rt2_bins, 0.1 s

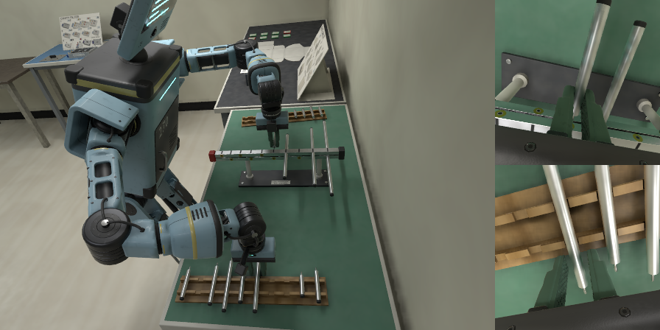R 448 -448 27, 0 1 -100, -100 -3 0, 24. L 475 20 132, 1 -1 -100, 100 0 1, 10. Base. Camera 581 -953 808, -17 77 -61, 98 12 -12

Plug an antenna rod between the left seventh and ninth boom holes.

0 128 128 128 128 128 128 250 128 126 127 128 128 128 254 128 128 128
